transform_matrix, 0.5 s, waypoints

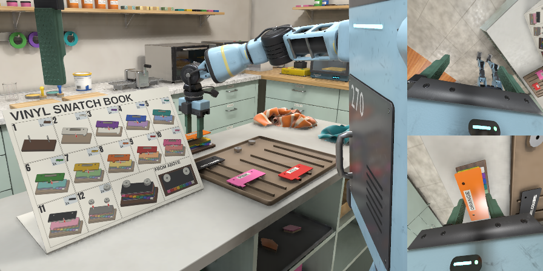R 489 -596 64, 0 0 -100, -82 57 0, 47. L 451 301 385, 0 0 -100, 0 -100 0, 110. Base. Camera 230 571 434, 18 -94 -30, -98 -19 0
right matrix: -0.566 -0.824 -0.002 0.489 -0.824 0.566 -0.001 -0.596 0.002 0.001 -1.000 0.064; gripper: 0.047
left matrix: 1.000 -0.001 0.004 0.451 -0.001 -1.000 -0.001 0.301 0.004 0.001 -1.000 0.385; gripper: 0.110
base: 0.000 0.000 0.000

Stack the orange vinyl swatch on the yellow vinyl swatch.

right matrix: -0.566 -0.824 -0.002 0.490 -0.824 0.566 -0.001 -0.596 0.002 0.001 -1.000 0.056; gripper: 0.037
